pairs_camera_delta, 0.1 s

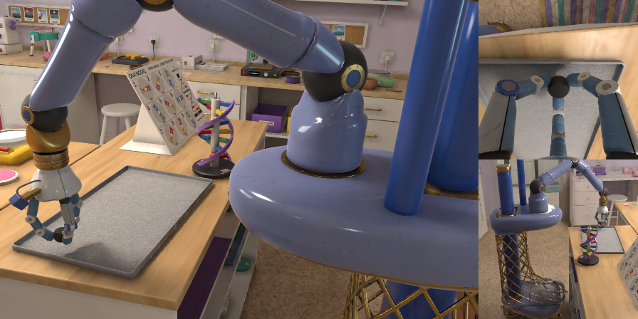R -354 147 807, -4 93 37, -69 -30 66, 27, tips 0 -21 146, 19 11 146, -18 11 145. Base. Camera 1270, 4 -92 -38

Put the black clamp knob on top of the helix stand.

position x=+0 y=-1 z=+0 rotation rx=+0.0 ry=+0.1 rz=-0.2 grip=-15 thumb thumb_x=+0 thumb_y=+5 thumb_z=-2 index index_x=-8 index_y=-6 index_z=-4 middle middle_x=+5 middle_y=-3 middle_z=-2 | base forward=+0 left=+0 turn_left=+0.0
